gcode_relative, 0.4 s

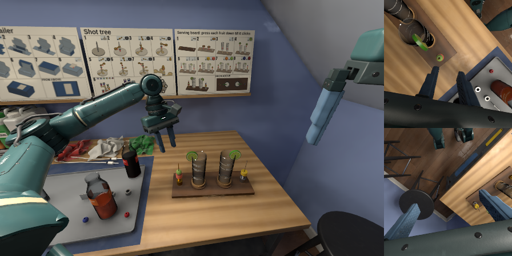R 338 -101 406, 0 0 -100, 0 100 0, 110. L 441 293 215, -5 -23 -97, -92 40 -5, 34. Base. Head 26 29. Camera 111 39 509, 79 38 -48, 43 -90 0

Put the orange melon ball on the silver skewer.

T2 G91 G1 X-54.5 Y67.5 Z4.0 A1.5 B-3.4 C-16.0 S34.4
